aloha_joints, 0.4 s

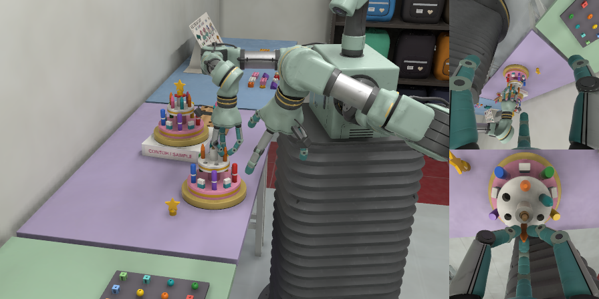R joints 89 15 -85 116 -129 117 22, 389 -4 158, 3 0 -100, -77 -64 -2, 12, tips 0 -14 146, 12 7 147, -13 7 146. L joints 21 102 6 117 -86 107 51, 323 380 341, 17 -39 -91, 61 76 -22, 142, tips 0 82 147, 71 -41 147, -71 -41 147. Torso joints 330. Base. Camera 511 1413 831, -8 -90 -43, -100 8 1
[0.369, 1.779, 0.103, 2.044, -1.492, 1.861, 0.891, 1.00, 0.000, 0.082, 0.147, 0.071, -0.041, 0.147, -0.071, -0.041, 0.147, 1.560, 0.263, -1.487, 2.017, -2.254, 2.034, 0.384, 0.08, 0.000, -0.014, 0.146, 0.012, 0.007, 0.147, -0.013, 0.007, 0.146, 0.330, 0.000, 0.000, 0.000]

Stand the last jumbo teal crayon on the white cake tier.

[0.370, 1.779, 0.103, 2.044, -1.493, 1.861, 0.891, 1.00, 0.000, 0.082, 0.147, 0.071, -0.041, 0.147, -0.071, -0.041, 0.147, 1.564, 0.263, -1.485, 2.016, -2.250, 2.036, 0.382, 0.14, 0.000, -0.018, 0.146, 0.015, 0.009, 0.146, -0.015, 0.009, 0.146, 0.330, 0.000, 0.000, -0.001]
